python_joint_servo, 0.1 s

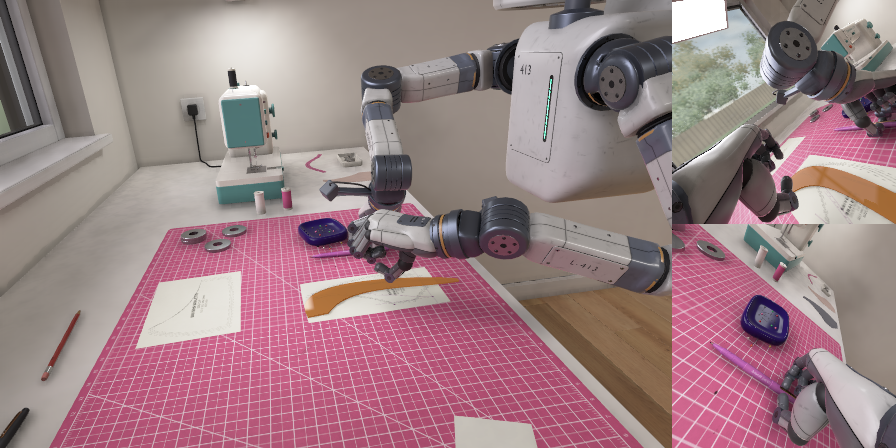R joints 85 2 -113 85 -96 103 -4, 385 -46 0, 0 0 -100, -2 -100 0, 0, tips 18 35 106, 19 56 108, 6 44 67, -10 40 60, -21 39 54. L joints -11 37 -2 124 60 -34 -23, 435 134 74, 49 -35 -80, -66 46 -60, 14, tips 17 -27 106, 17 -68 108, 6 -43 74, -10 -40 66, -21 -39 60. Torso joints 580. Camera 550 739 391, -11 -92 -37, -99 14 -6
right.servo_j([1.489, 0.032, -1.977, 1.478, -1.669, 1.804, -0.078])
right.gripper.move(0.000)
right.move_thumb(0.018, 0.035, 0.106)
right.move_index(0.019, 0.056, 0.108)
right.move_middle(0.006, 0.044, 0.067)
right.move_ring(-0.010, 0.040, 0.060)
right.move_little(-0.021, 0.039, 0.054)
left.servo_j([-0.185, 0.641, -0.042, 2.162, 1.044, -0.597, -0.399])
left.gripper.move(0.014)
left.move_thumb(0.017, -0.027, 0.106)
left.move_index(0.017, -0.068, 0.108)
left.move_middle(0.006, -0.043, 0.074)
left.move_ring(-0.010, -0.040, 0.066)
left.move_little(-0.021, -0.039, 0.060)
torso.move(0.580)

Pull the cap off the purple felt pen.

right.servo_j([1.492, 0.033, -1.975, 1.480, -1.667, 1.805, -0.077])
right.move_thumb(0.019, 0.048, 0.098)
right.move_index(0.022, 0.041, 0.098)
right.move_middle(0.006, 0.044, 0.064)
right.move_ring(-0.010, 0.040, 0.058)
right.move_little(-0.021, 0.040, 0.052)
left.move_thumb(0.017, -0.026, 0.106)
left.move_middle(0.007, -0.043, 0.075)
left.move_ring(-0.010, -0.041, 0.066)
